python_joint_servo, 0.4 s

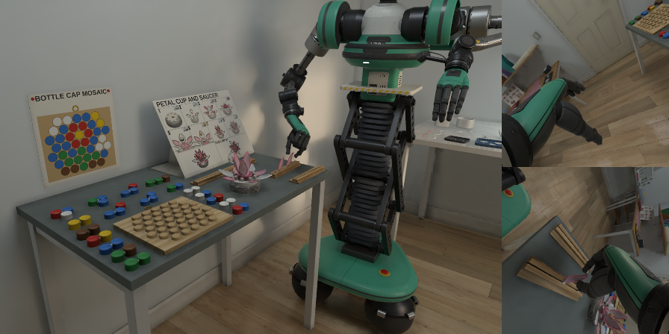R joints -10 39 -17 116 47 -56 -70, 372 -186 76, 41 -17 -90, 11 98 -14, 10, tips 15 29 124, 15 64 125, 6 43 74, -10 40 66, -22 39 60. L joints 12 93 -28 136 36 -52 69, 415 292 277, 14 1 -99, -99 -4 -14, 96, tips 15 12 123, 21 -106 124, 4 -106 125, -13 -107 122, -28 -104 102. Torso joints 358. Base. Camera 1564 438 476, -78 -53 -32, -57 82 1
right.servo_j([-0.175, 0.673, -0.290, 2.021, 0.818, -0.980, -1.224])
right.gripper.move(0.010)
right.move_thumb(0.015, 0.029, 0.124)
right.move_index(0.015, 0.064, 0.125)
right.move_middle(0.006, 0.043, 0.074)
right.move_ring(-0.010, 0.040, 0.066)
right.move_little(-0.022, 0.039, 0.060)
left.servo_j([0.215, 1.619, -0.481, 2.380, 0.636, -0.904, 1.204])
left.gripper.move(0.096)
left.move_thumb(0.015, 0.012, 0.123)
left.move_index(0.021, -0.106, 0.124)
left.move_middle(0.004, -0.106, 0.125)
left.move_ring(-0.013, -0.107, 0.122)
left.move_little(-0.028, -0.104, 0.102)
torso.move(0.358)
base.move(0.000, 0.000, 0.000)

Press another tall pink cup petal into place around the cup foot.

right.servo_j([-0.188, 0.659, -0.282, 1.985, 0.828, -0.958, -1.268])
right.move_thumb(0.015, 0.028, 0.124)
right.move_index(0.015, 0.065, 0.125)
right.move_little(-0.021, 0.039, 0.060)
left.servo_j([0.214, 1.617, -0.481, 2.379, 0.635, -0.905, 1.203])
